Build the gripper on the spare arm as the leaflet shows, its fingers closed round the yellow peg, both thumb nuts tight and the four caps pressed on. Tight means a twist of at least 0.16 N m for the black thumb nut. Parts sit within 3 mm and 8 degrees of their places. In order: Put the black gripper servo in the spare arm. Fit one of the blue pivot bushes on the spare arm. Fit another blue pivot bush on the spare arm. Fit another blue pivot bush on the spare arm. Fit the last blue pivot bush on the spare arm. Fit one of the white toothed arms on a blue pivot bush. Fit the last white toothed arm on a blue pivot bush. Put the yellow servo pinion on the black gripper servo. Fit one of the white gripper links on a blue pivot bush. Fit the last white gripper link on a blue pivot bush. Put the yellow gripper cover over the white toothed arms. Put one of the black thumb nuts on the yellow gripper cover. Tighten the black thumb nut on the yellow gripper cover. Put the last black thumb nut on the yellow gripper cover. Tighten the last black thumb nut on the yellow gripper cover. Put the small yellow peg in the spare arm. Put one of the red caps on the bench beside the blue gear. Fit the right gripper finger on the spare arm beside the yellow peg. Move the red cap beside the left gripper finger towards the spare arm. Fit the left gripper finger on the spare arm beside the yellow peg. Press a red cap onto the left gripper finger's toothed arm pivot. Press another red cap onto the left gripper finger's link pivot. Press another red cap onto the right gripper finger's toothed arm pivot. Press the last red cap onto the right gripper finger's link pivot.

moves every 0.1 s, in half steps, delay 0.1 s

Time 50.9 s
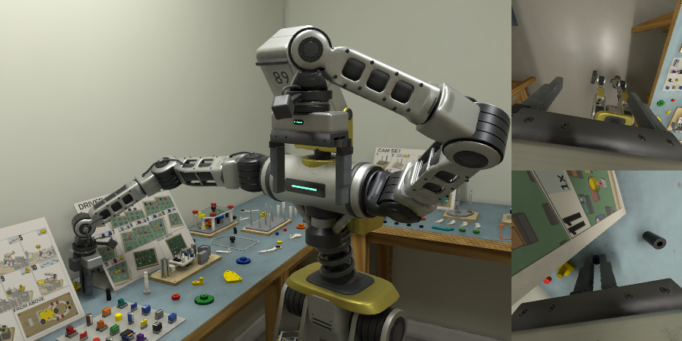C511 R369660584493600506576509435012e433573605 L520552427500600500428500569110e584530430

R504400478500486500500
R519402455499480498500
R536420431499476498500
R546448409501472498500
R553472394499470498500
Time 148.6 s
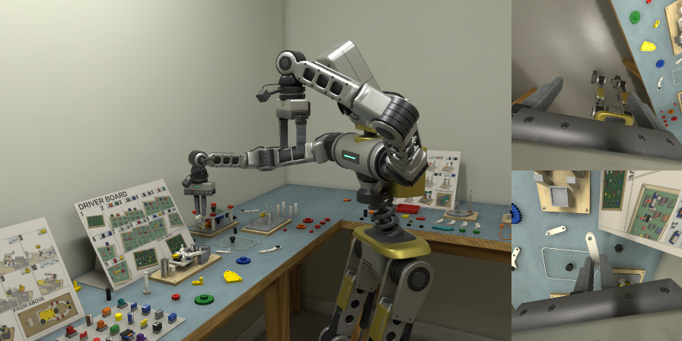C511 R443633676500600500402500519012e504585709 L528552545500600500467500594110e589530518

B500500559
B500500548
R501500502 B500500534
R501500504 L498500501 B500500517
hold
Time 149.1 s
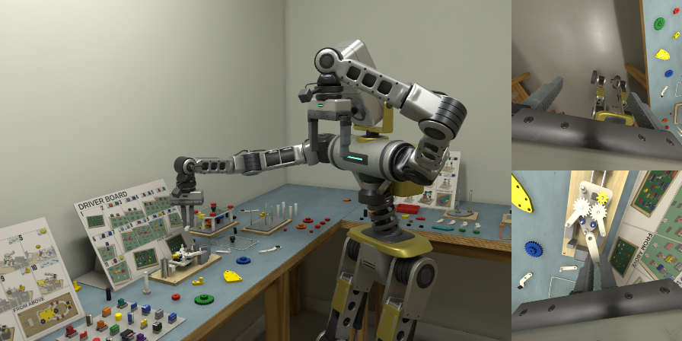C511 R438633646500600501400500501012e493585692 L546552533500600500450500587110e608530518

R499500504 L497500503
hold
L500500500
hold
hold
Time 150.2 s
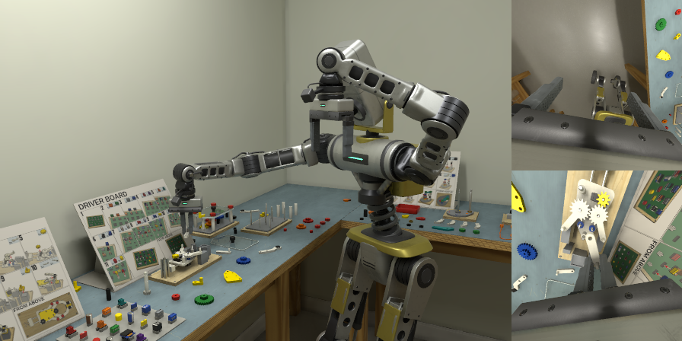C511 R438642646499600509400499499012e493588689 L545552533500600500450500587110e607530518

R498526499506498502500
R498512499502500501500
hold
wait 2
R499502502
R501506502502500499500
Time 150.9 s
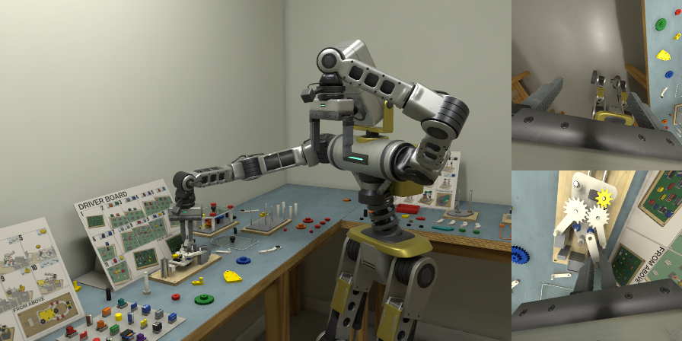C511 R437644646498599511400498499012e493589687 L545552533500600500450500587110e607530518

R501510502
R499510502502498501500
R499510502502498501500
R502510501
R502510501
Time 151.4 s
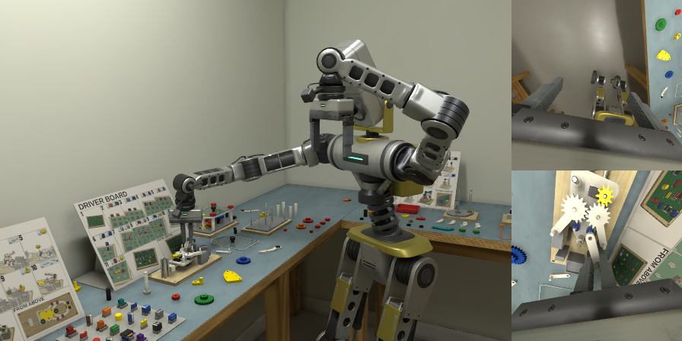C511 R437647647499599513400499498012e493590687 L545552533500600500450500587110e607530518

R502510501
R502512501
R499512502
R499510502
R502512501
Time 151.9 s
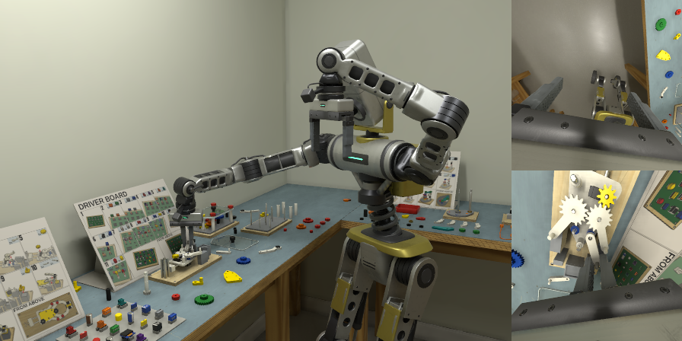C511 R437650647499599512400499498012e493591686 L545552533500600500450500587110e607530518

R502510501
hold
hold
R501502502502500499515
R501502502502500499506
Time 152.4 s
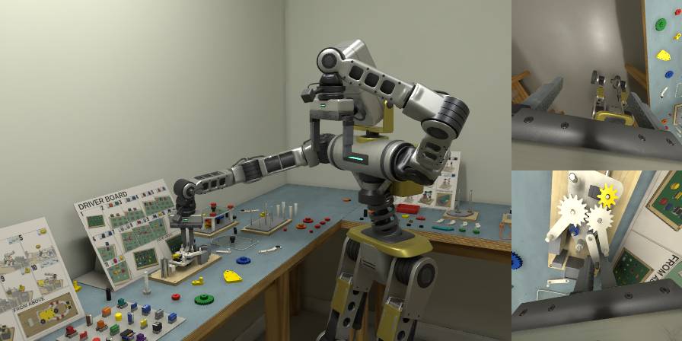C511 R438651647499599513400499499026e494591686 L545552533500600500450500587110e607530518

R500500500500500500500
hold
hold
R500500500
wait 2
R502482501
R506462502500502500500
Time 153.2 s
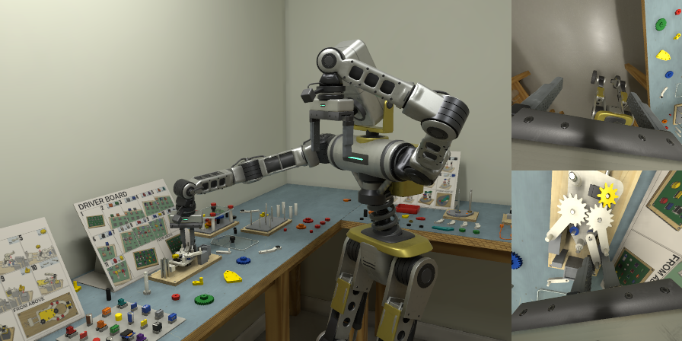C511 R438650647499599513400499499018e494591687 L545552533500600500450500587110e607530518

R518444509500518500500
R536440519498538499511
R551456527496554501500
R560478531496566501500
R562494532494572500500
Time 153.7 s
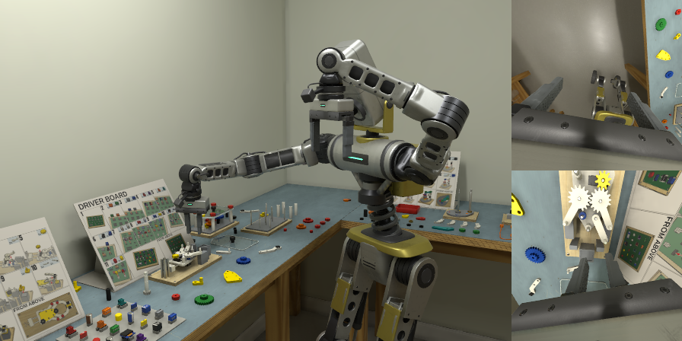C511 R447637652501599510405498531029e496588700 L545552533500600500450500587110e607530518

R562500530494572500500
R557502526496572501500
R552506523498572501500
R550512522498572501500
R547522524497572503500
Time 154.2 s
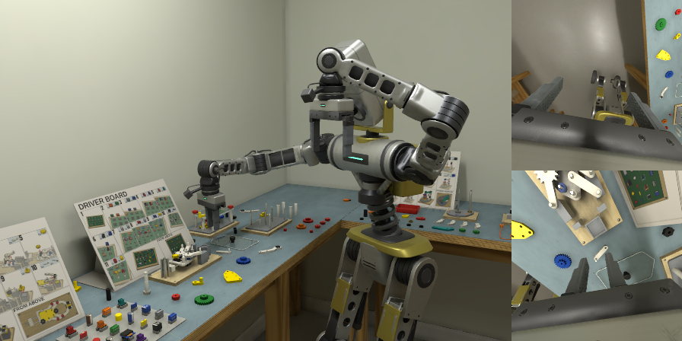C511 R462638659504600504446499584029e504588716 L545552533500600500450500587110e607530518

R542534522496570505500
R534546518497568503500
R523554515499558502500
R512554510499548502500
R505544504499534502500
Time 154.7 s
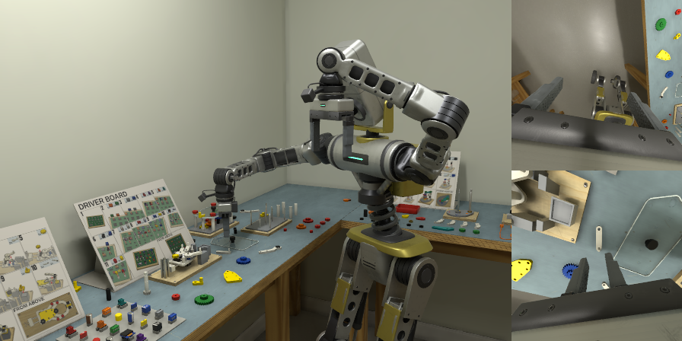C511 R472651664501600500509500600029e511589724 L545552533500600500450500587110e607530518

R500532500499520502500
R500516500
R499504502500502500500
hold
hold
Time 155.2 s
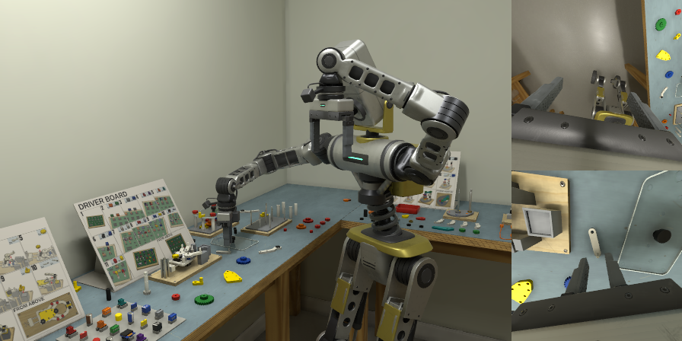C511 R472655665500600500519500598029e511590724 L545552533500600500450500587110e607530518

R500512500502500501500
R501524502
R501532502
R499534502
R500528500
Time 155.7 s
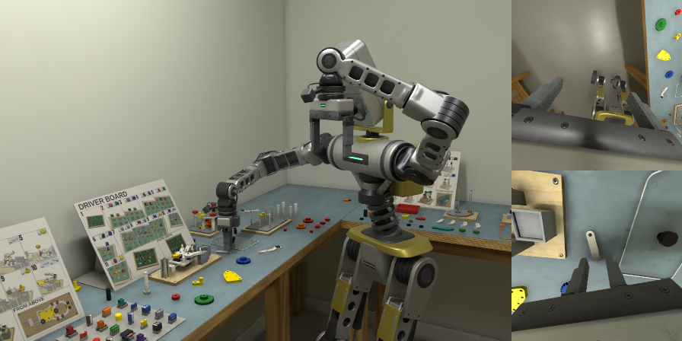C511 R472661665500600500519500598029e511592724 L545552533500600500450500587110e607530518

R500518500
R498508499499500502500
hold
hold
R500500500500500500471
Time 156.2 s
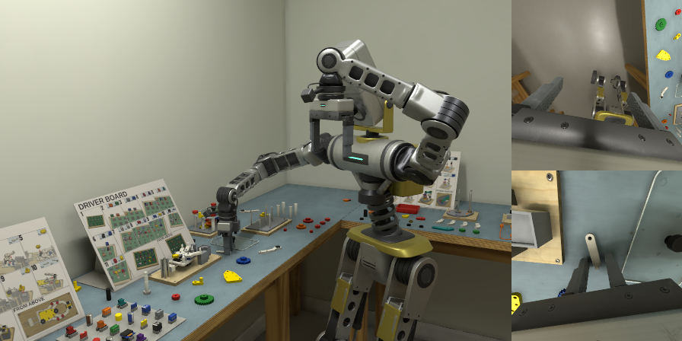C511 R472664665500600500519500598029e511593723 L545552533500600500450500587110e607530518

hold
hold
hold
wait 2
R502482501
R502460499500498500500
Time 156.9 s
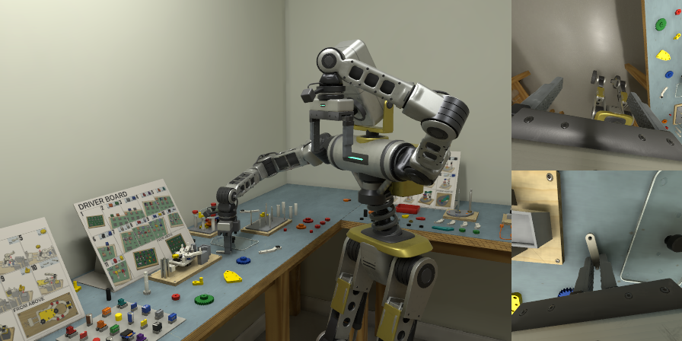C511 R472661665499600500518500598012e511592724 L545552533500600500450500587110e607530518

R501436496500492500500
R500418492500484500500
R495410488500476500500
R490412485501468498500
R480422476501466498500
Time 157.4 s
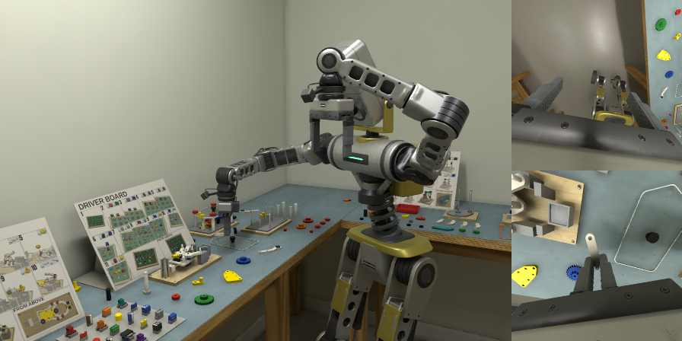C511 R471641663499600500500500600012e509587724 L545552533500600500450500587110e607530518

R470434467500466500500
R462452458500466500500
R456468450500466500500
R450486440500466500500
R449498436500468500500
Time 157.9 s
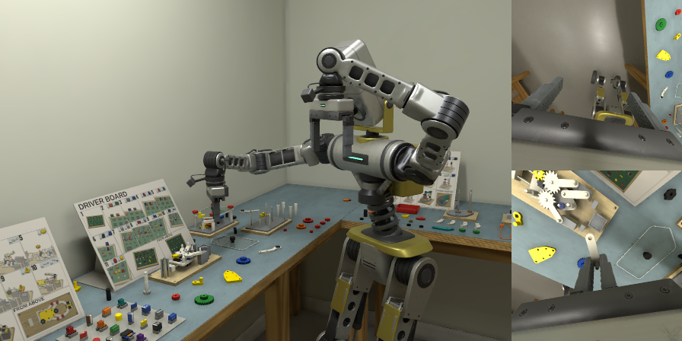C511 R459629648501600500465500593012e500589708 L545552533500600500450500587110e607530518

R455506439499472502500
R460512449499478502500
R474518468499486502500
R488518484499492502500
R497512495
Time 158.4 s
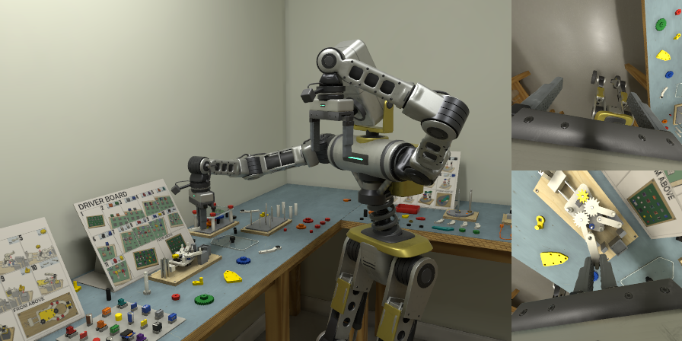C511 R451632638500600500451500587012e495590695 L545552533500600500450500587110e607530518

hold
R500502500500500500500
hold
R500502500
R502514501
R502530501
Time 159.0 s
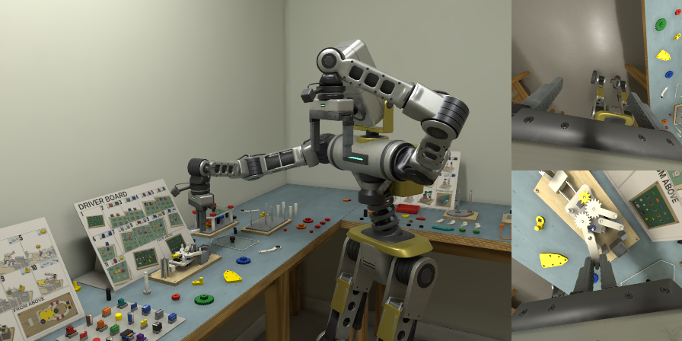C511 R452634638500600500450500587012e495590695 L545552533500600500450500587110e607530518

R502546501502500501500
R503552497
R501542496
R499526498
R500512500
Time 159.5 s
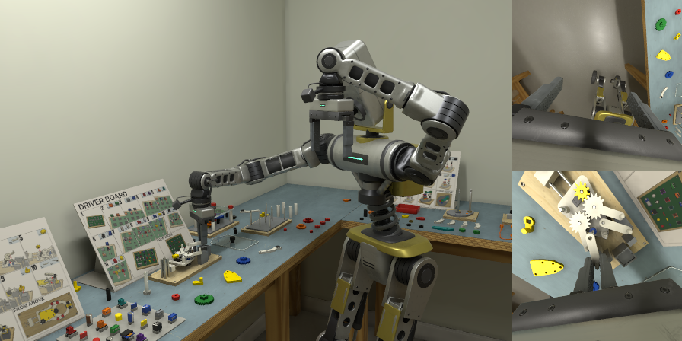C511 R452645638500600501450499587012e496594694 L545552533500600500450500587110e607530518

hold
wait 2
R500502500
R498506501502500499500
R498510501
R498510501
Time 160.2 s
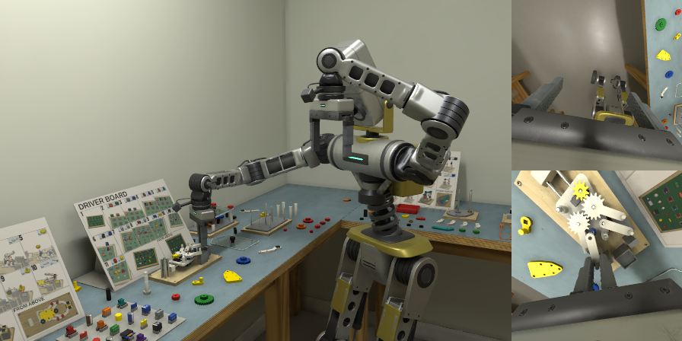C511 R452647638500600502450499587012e496595693 L545552533500600500450500587110e607530518

R499510502
R499508502
R500508500
R500510500
R500510500
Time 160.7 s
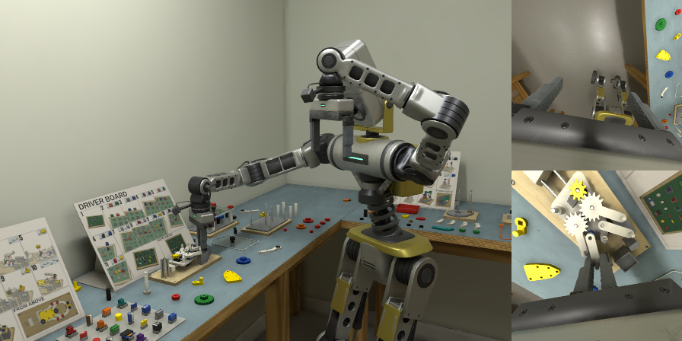C511 R451649638500600502450498587012e497596693 L545552533500600500450500587110e607530518

R500510500
R500510500
R500508500
R500504500
hold
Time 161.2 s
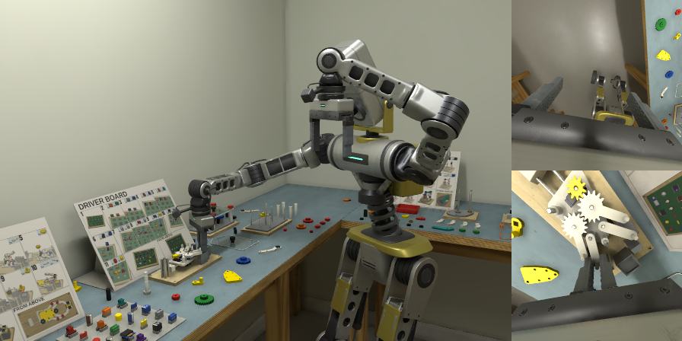C511 R451651638500600502450499587012e497596693 L545552533500600500450500587110e607530518

hold
R500502500502500501514
R500502500502500501506
hold
R499500502
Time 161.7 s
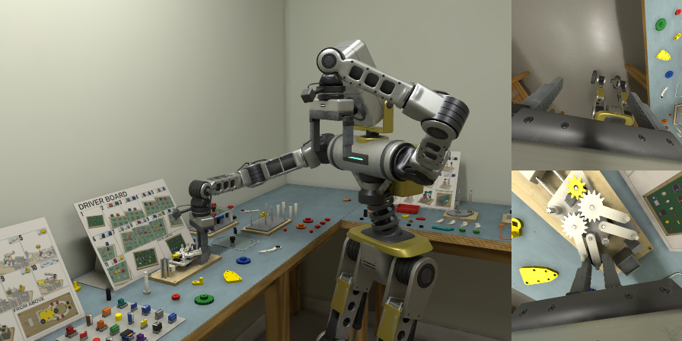C511 R451651638500600502450498587018e497597693 L545552533500600500450500587110e607530518

hold
hold
R500480500
R502460499
R511446489498502499500
R524444474499506498540
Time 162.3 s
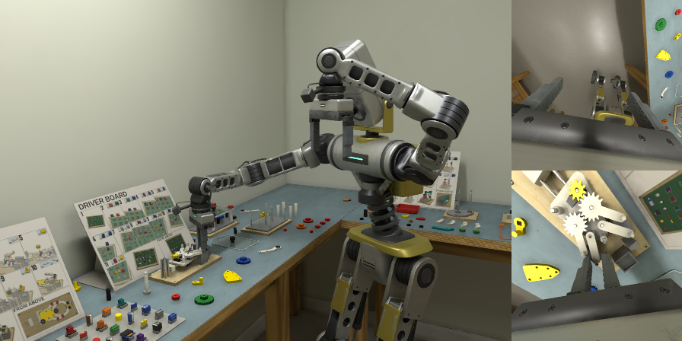C511 R453644638500600502451498587018e496594694 L545552533500600500450500587110e607530518

R540456453500510500540
R556474435500512500540
R562490428498516499540
R564504427498516499533
R563528432498516499500
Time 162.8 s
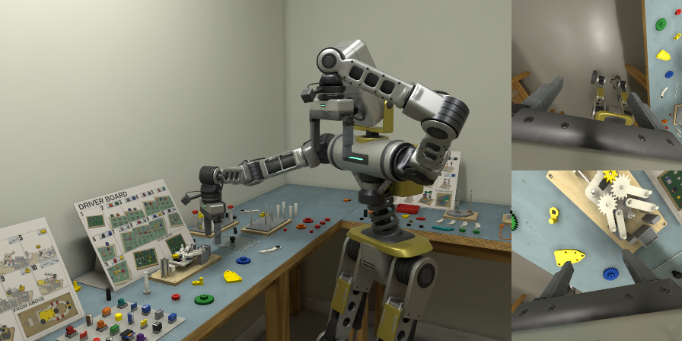C511 R465637623500600501461499592102e495596686 L545552533500600500450500587110e607530518

R556550441498516499500
R538564461499512498500
R518564480500510500500
R506550493
R501534498498504499500
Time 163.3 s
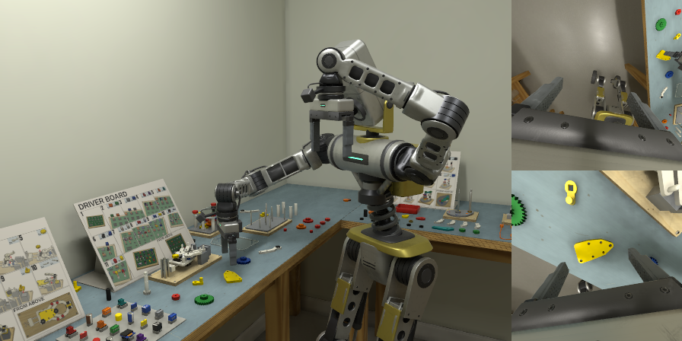C511 R476653611500600500473500596102e498603680 L545552533500600500450500587110e607530518

R499516498
hold
R500500500
hold
R499502502
R498512499502502501500
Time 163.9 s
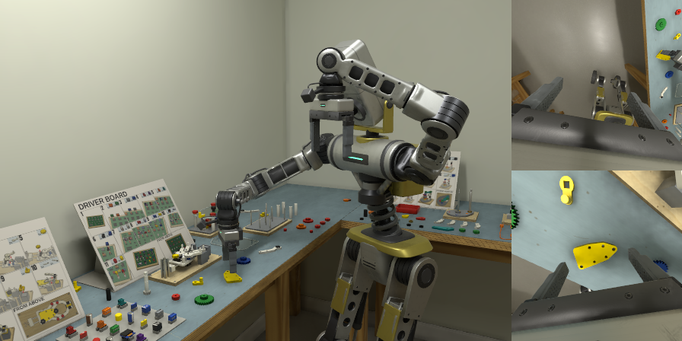C511 R476655611500600499474501597102e498604680 L545552533500600500450500587110e607530518

R499524496502506501500
R502532494500506500500
R501534496
R501530498
R500520500
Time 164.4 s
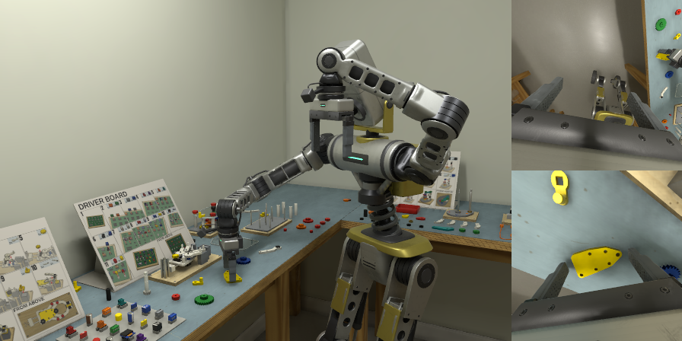C511 R476663610500600500477500597102e500607678 L545552533500600500450500587110e607530518

R499510502
hold
hold
R500498500500502500460
R501498498500502500460
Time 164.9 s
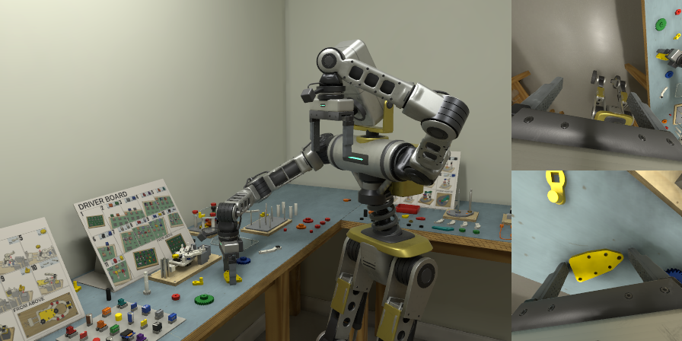C511 R476664610500600500478500597101e500607678 L545552533500600500450500587110e607530518

R501500498500500500460
R500500500500498500490
R500500500500500500490
R500500500500500500490
hold
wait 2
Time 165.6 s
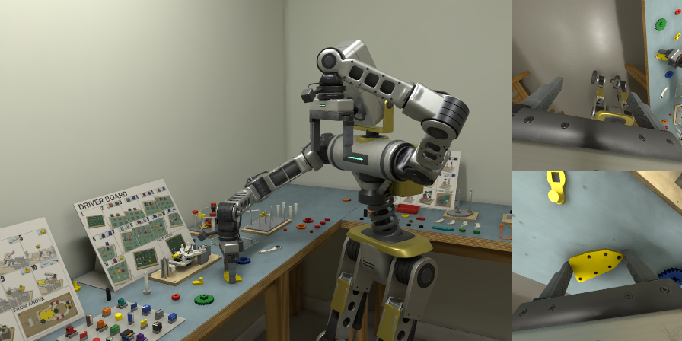C511 R476664610500600500477500597085e500607678 L545552533500600500450500587110e607530518

hold
R498482499
R498456499500502500500
R493422504500512500500
R485396510500524500500
R468388518500538500500
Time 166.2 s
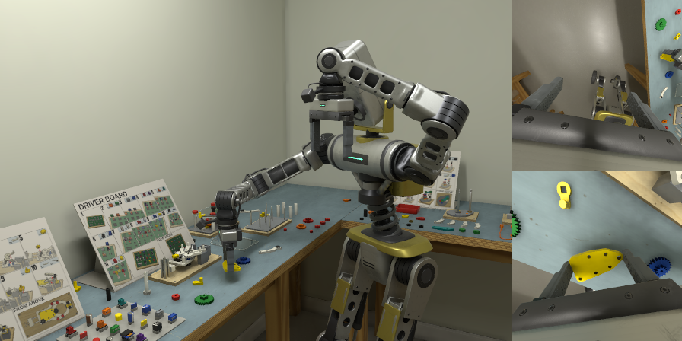C511 R474648611500600500487500599085e497602679 L545552533500600500450500587110e607530518

R451398526500548500500e477446506
R428424536501552498500e479446507
R406452546500554500500
R397478550500552500500
R396496552500550500500
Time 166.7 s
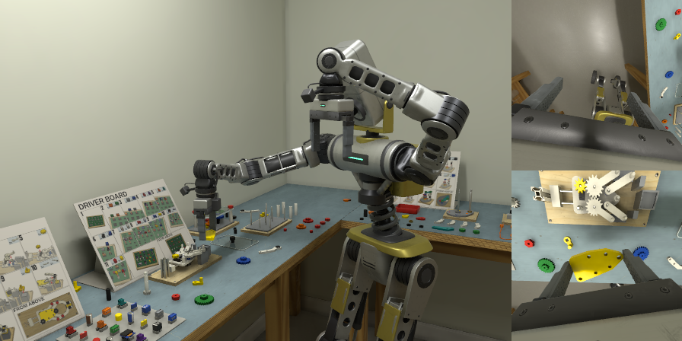C511 R453630622501600500535500594085e493590680 L545552533500600500450500587110e607530518

R410506547501540502500
R428510540501528502500
R453516526501518502500
R477520514499510502500
R493514504499504502500
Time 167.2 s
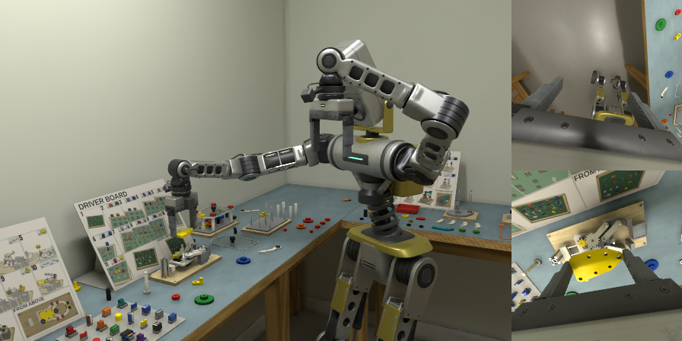C511 R436633631500600500558500582085e492586676 L545552533500600500450500587110e607530518

R498506501
hold
hold
R502512501
R504524501
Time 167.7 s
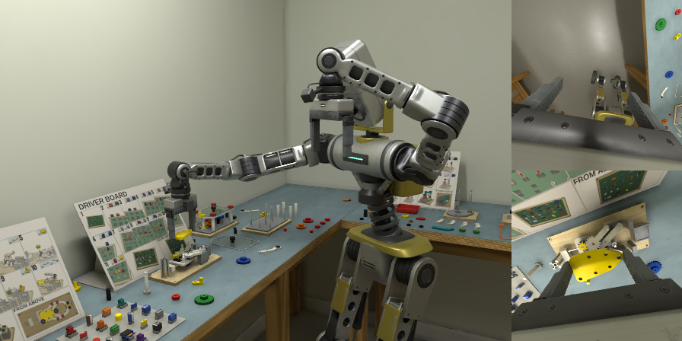C511 R436635631500600500558500581085e492587677 L545552533500600500450500587110e607530518

R502536501502500499500
R502538501
R502532499
R502520501
R502510501
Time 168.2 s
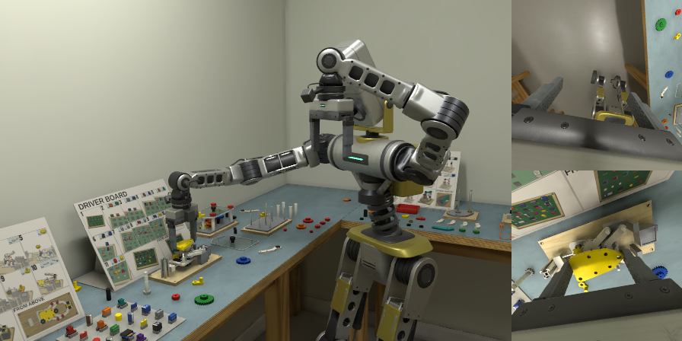C511 R437644631501600501558499581085e493590676 L545552533500600500450500587110e607530518

hold
R500500500
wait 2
R502502501501498498500
R502506501
R502510501
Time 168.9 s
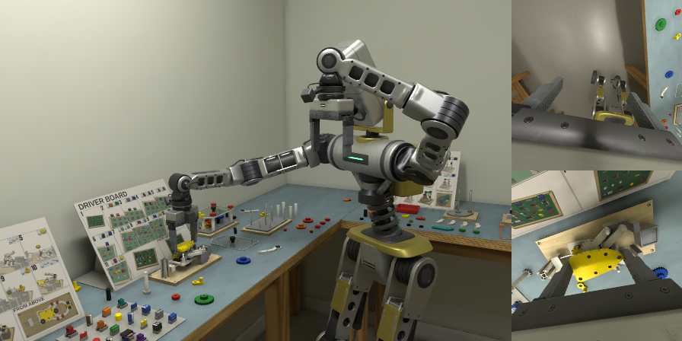C511 R437645631502600501558498582085e493591676 L545552533500600500450500587110e607530518

R502512501
R502512501
R502510501
R502510501
R500510500
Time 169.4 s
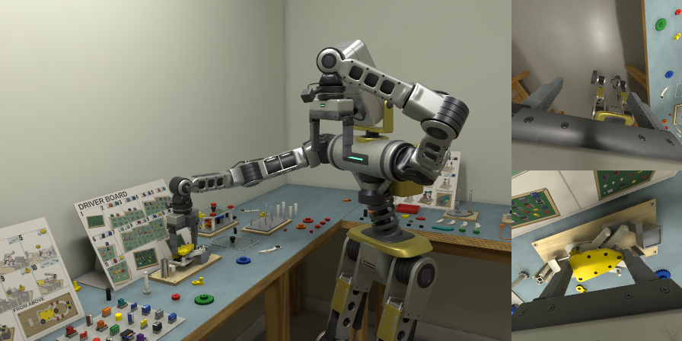C511 R437648631501600501558498582085e493592676 L545552533500600500450500587110e607530518

R500512500
R501510498
hold
R500502500
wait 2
R502502501500500500514
